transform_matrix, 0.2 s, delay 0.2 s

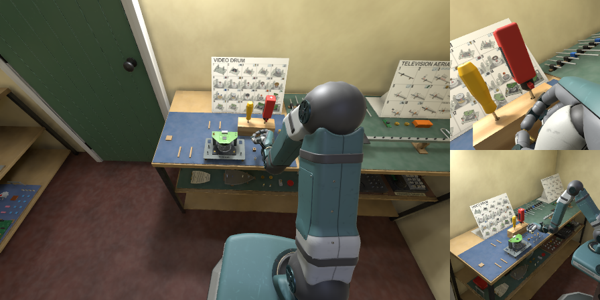R 597 151 101, 55 70 -45, 79 -61 0, 0, tips 18 38 106, 19 56 107, 7 45 63. Base. Head 10 53. Camera 13 186 729, 59 11 -80, 18 -98 0
matrix: 0.276 0.789 0.549 0.597 0.354 -0.615 0.705 0.151 0.893 0.000 -0.449 0.101; gripper: 0.000; thumb: 0.018 0.038 0.106; index: 0.019 0.056 0.107; middle: 0.007 0.045 0.063
base: 0.000 0.000 0.000
head: 0.177 0.923

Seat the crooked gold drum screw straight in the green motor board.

matrix: 0.187 0.796 0.576 0.591 0.248 -0.606 0.756 0.171 0.951 0.002 -0.310 0.112; thumb: 0.018 0.042 0.104; index: 0.020 0.053 0.105; middle: 0.007 0.045 0.064
head: 0.174 0.923
